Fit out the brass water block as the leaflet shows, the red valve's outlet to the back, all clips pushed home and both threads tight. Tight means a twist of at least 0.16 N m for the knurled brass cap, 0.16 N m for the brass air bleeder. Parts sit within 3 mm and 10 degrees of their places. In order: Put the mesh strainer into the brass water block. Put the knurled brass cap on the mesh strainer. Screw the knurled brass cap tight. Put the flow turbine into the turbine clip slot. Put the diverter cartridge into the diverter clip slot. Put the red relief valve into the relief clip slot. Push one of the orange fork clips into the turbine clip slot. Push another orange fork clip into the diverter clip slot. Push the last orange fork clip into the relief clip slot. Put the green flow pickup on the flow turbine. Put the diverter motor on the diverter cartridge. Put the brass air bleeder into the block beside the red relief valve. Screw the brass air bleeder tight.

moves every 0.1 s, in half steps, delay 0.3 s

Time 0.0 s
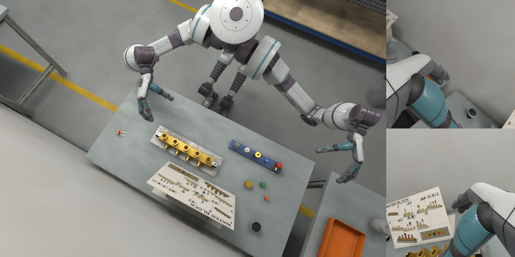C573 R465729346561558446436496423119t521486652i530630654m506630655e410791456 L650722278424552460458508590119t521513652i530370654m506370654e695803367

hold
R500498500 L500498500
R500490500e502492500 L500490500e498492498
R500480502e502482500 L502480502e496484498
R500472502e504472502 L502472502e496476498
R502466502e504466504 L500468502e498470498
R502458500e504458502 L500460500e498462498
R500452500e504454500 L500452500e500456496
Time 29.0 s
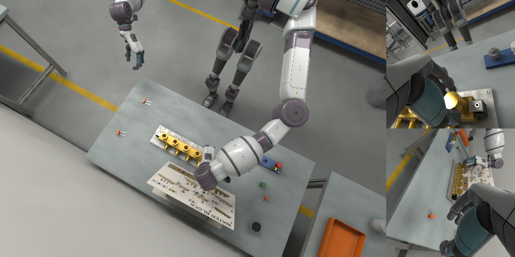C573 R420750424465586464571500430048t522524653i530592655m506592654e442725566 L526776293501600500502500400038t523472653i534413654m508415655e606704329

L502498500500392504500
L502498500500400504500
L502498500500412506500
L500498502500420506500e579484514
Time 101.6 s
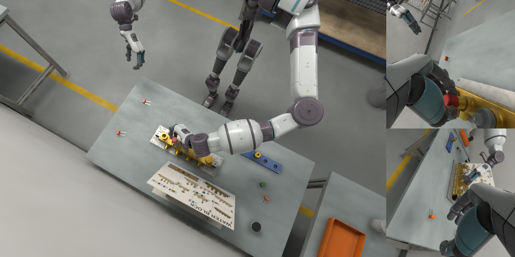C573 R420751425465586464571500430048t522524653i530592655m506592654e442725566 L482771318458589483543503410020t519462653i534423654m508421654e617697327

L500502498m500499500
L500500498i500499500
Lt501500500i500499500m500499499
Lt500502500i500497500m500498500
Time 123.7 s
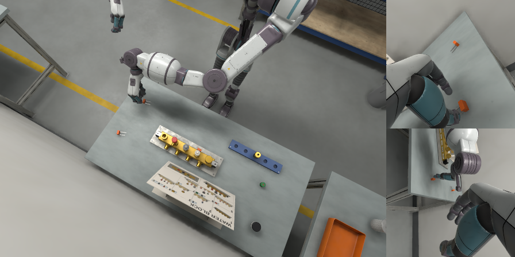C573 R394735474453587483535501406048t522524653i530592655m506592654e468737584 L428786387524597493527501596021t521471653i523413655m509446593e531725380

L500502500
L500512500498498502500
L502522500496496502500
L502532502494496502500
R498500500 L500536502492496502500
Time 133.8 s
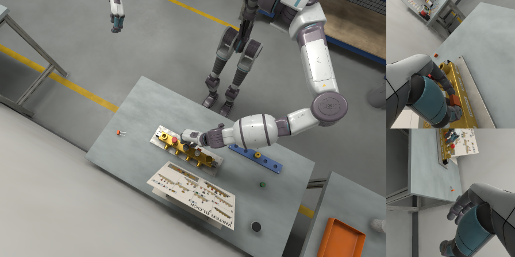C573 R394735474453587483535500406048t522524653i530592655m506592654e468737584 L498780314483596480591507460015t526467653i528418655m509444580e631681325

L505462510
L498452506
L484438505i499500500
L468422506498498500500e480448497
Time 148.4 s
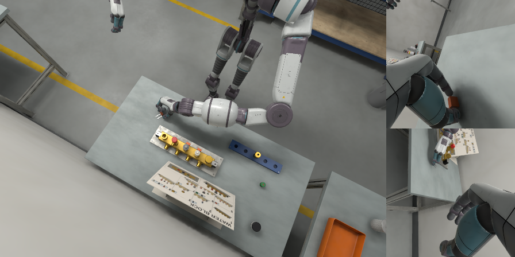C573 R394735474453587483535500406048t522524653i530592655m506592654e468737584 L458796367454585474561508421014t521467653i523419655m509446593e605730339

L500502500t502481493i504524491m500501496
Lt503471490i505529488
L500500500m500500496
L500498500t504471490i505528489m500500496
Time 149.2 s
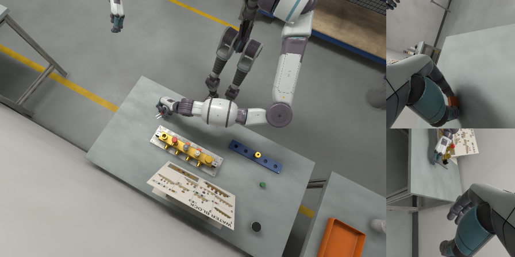C573 R394735474453587483535500406048t522524653i530592655m506592654e468737584 L458797367454585474560508421006t520462653i524425654m509446587e605730339

L546466458500482500500
L559466447500476500500t507471490m500499497
L565468441500472500500
L565468437500472500500
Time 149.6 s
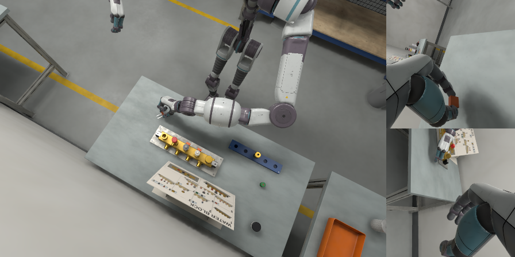C573 R394735474453587483535500406048t522524653i530592655m506592654e468737584 L461790364456585472564508424006t519462653i527425655m509446583e609727337

L565470437500472500500m500499499
L563472439500472500500
L557478445500476498500t507471489m500499499
L548486454500480500500
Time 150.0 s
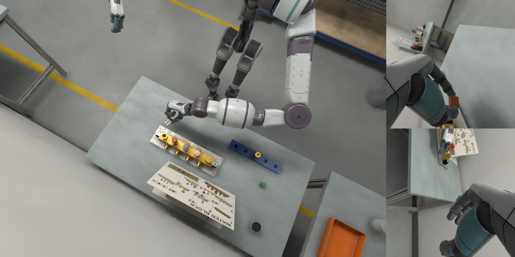C573 R394735474453587483535500406048t522524653i530592655m506592654e468737584 L475783352462585464577508437006t520462653i527425655m509445580e625726336

L532498468498486500500t508471489
L515508479498492500500
L499510480
L489510479500498500500
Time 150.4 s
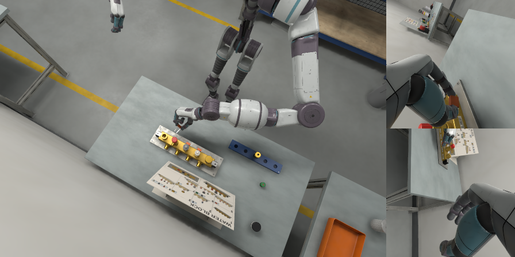C573 R394735474453587483535500406048t522524653i530592655m506592654e468737584 L488778340469585458587509452006t520461653i527424655m509444579e638725337

L491504485
hold
L500500500t506472490
hold
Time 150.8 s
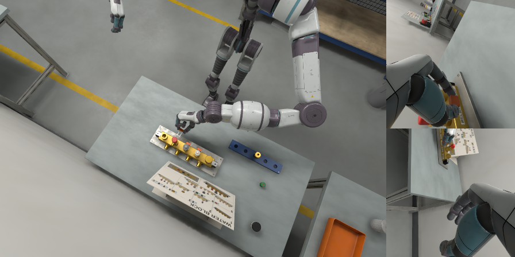C573 R394735474453587483535500406048t522524653i530592655m506592654e468737584 L489779335470585457589508456007t522461653i527424655m509444579e639725338

hold
L500500496502498504500
L498500492504498508500
L499502488504498508500
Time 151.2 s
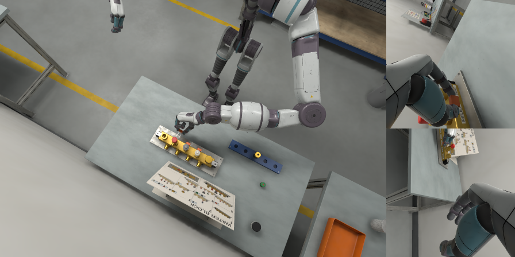C573 R394735474453587483535500406048t522524653i530592655m506592654e468737584 L488780334471585456589508456007t523461653i527424655m509444579e639725338

L497500488502498506500
L495500490500498504500
L494500492
L494500492t506472490
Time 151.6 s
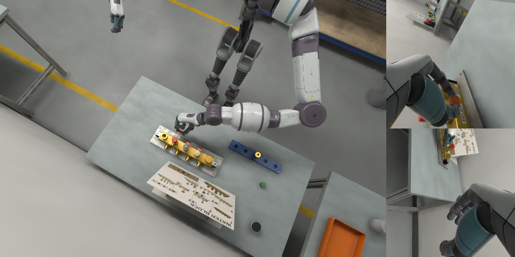C573 R394735474453587483535500406048t522524653i530592655m506592654e468737584 L488780333468585458589513457007t523461653i527424655m509444579e640726339

L496500492
L496500492
L496500494
L496500494
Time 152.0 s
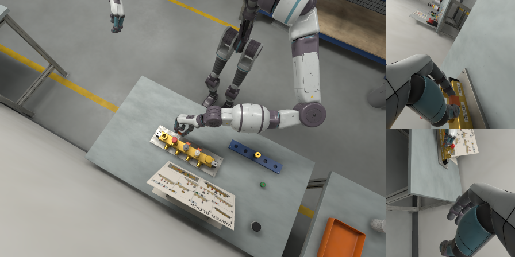C573 R394735474453587483535500406048t522524653i530592655m506592654e468737584 L487780331466584457590514458007t524461653i527424655m509444579e640727339

L496502492
L496502492
L496500494
L496500496
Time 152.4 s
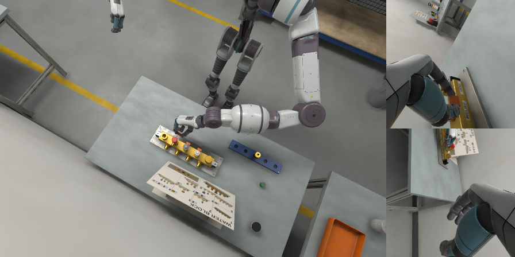C573 R394735474453587483535500406048t522524653i530592655m506592654e468737584 L486780329466584457590514458007t524461653i527424655m509444579e639726338

hold
hold
hold
L498502498
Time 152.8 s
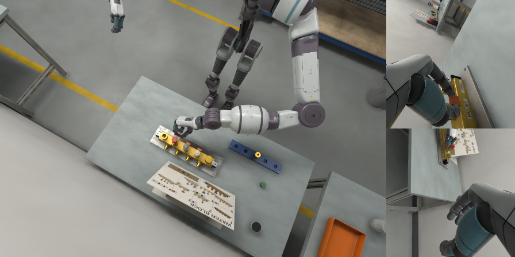C573 R394735474453587483535500406048t522524653i530592655m506592654e468737584 L485780328467584457590514458007t525461653i527424655m509444579e638726338

L496500494
L495500490
L493502488
L495502490
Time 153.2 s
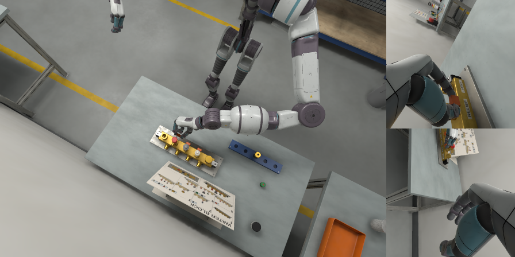C573 R394735474453587483535500406048t522524653i530592655m506592654e468737584 L485780328467584457590514458007t525461653i527424655m509444579e638726338

L495502490
L495502490
L493502490
L493502488e492490494
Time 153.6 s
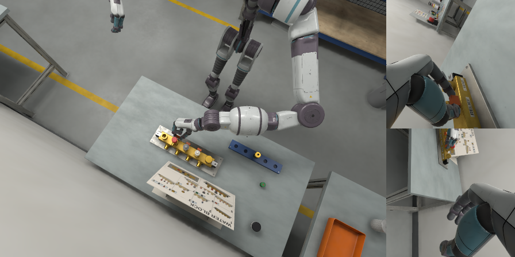C573 R394735474453587483535500406048t522524653i530592655m506592654e468737584 L484780326466584457590514458007t525461653i527424655m509444579e637725338

L493502490
L493502488
L491502483
L489502483
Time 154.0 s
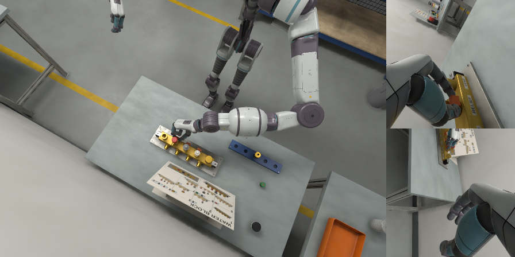C573 R394735474453587483535501406048t522524653i530592655m506592654e468737584 L483779324467584457590514458007t525462653i528424655m509444579e636724337

L491504483t499472490i501529488
hold
hold
hold
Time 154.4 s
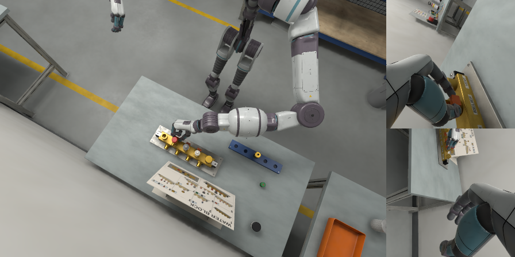C573 R395734475453587483535500406048t522524653i530592655m506592654e468737584 L483779323467584458590514458007t526462653i528425655m509444579e635723336

L495502490t500485496i501515495
L496502494t501500500i501500500
L498502496t501500500i500499500
L500502500t501500500i500499500
Li500499500
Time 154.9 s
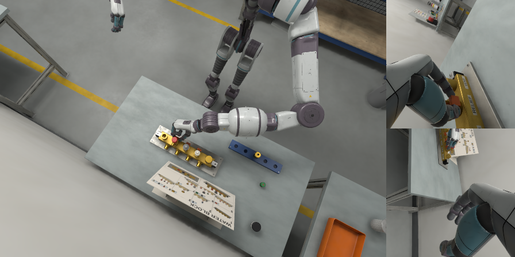C573 R394734475453587483535500406048t522524653i530592655m506592654e468737584 L483779324467584458590514458008t524463653i526425655m509444579e635723336

Lt500500499
L500500500t500504500i500495500m500500501
Lt498506500i497492500m500501506
Lt497505500i497494499m500502509
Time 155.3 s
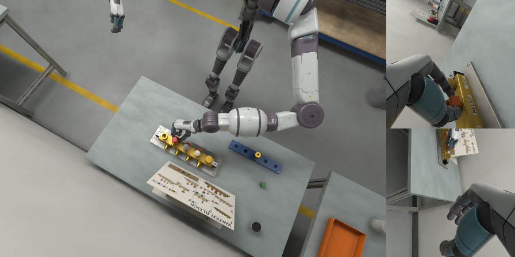C573 R394735474453587483535500406048t522524653i530592655m506592654e468737584 L483780324467584457590514458011t525465653i526422655m509444579e636724336

Lt497501500m500502509
L502496502m500500507
L506488508i499500500m500499505
L507478512m500500503
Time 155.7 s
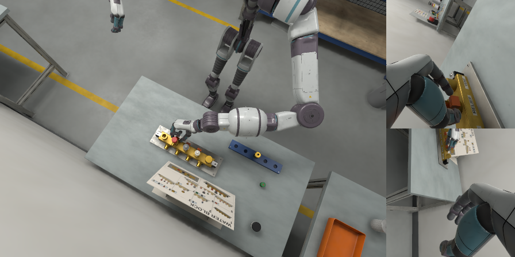C573 R394735474453587483535500406048t522524653i530592655m506592654e468737584 L483780324466584457590514458019t523470653i524416655m509446586e636724337

L505474510m500500502
L504470508
L505460510
L507454514
